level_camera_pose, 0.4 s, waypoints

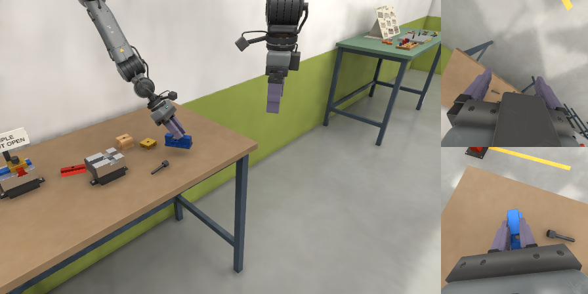R -156 552 980, 57 81 -15, -24 -1 -97, 23. L 133 291 685, 0 100 0, -25 0 -97, 94. Base. Camera 644, 0 53 85, 100 1 0
R461638495557581485476499403023 L533573421500600500475500403094 B500500500

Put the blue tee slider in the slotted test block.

R453637491545581463436500423000
